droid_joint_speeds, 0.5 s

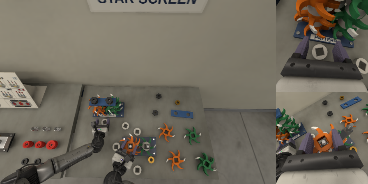R joints -15 -2 -70 103 -79 -97 -97, 211 42 231, 80 -39 -45, -44 -90 1, 51. L joints 5 41 -68 91 -58 -52 -66, 372 250 65, 89 3 -45, 3 -100 0, 67. Torso joints 592. Base. Head 0 66. Camera 220 0 918, 41 0 -91, 0 -100 0

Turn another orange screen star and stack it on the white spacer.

[0.05, -0.02, 0.07, -0.49, 0.07, 0.16, 0.44, 0.54, 0.01, -0.11, -0.01, -0.25, -0.14, 0.07, 0.16, 0.29, 0.000, 0.000, 0.000, 0.000, 0.00, 0.00]
